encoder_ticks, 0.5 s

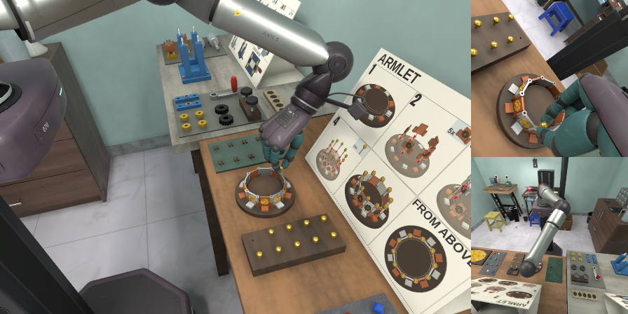R joints -27 89 -56 57 48 95 139, 549 -3 60, -3 10 -99, -95 -31 0, 0, tips 16 35 123, 17 55 126, 6 45 63, -10 43 56, -22 41 51. Torso joints 810. Base. Camera 357 -486 525, 15 75 -64, 97 -24 -7
1745,3058,1405,2694,2600,3127,3630,0,16,35,123,17,55,126,6,45,63,-10,43,56,-22,41,51,810,0,0,2048

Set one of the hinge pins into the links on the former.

1747,3063,1407,2690,2602,3124,3632,10,16,28,124,16,63,125,6,44,65,-10,42,58,-22,41,52,810,0,0,2048
